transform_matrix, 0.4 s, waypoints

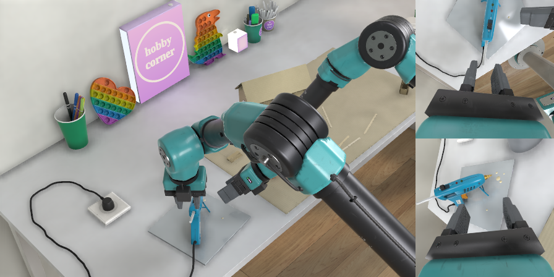R 682 109 80, 56 56 -61, 39 -83 -40, 67. L 662 269 186, 9 -11 -99, -79 -62 -1, 30. Camera -161 956 1278, 56 -52 -65, -73 -68 -8
right matrix: 0.731 0.393 0.558 0.682 0.017 -0.828 0.560 0.109 0.683 -0.400 -0.612 0.080; gripper: 0.067
left matrix: 0.612 -0.785 0.091 0.662 -0.778 -0.619 -0.107 0.269 0.140 -0.005 -0.990 0.186; gripper: 0.030

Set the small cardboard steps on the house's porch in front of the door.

right matrix: 0.780 0.297 0.551 0.710 0.040 -0.902 0.430 0.068 0.624 -0.314 -0.715 0.080
left matrix: 0.613 -0.785 0.089 0.652 -0.778 -0.620 -0.107 0.280 0.139 -0.004 -0.990 0.212
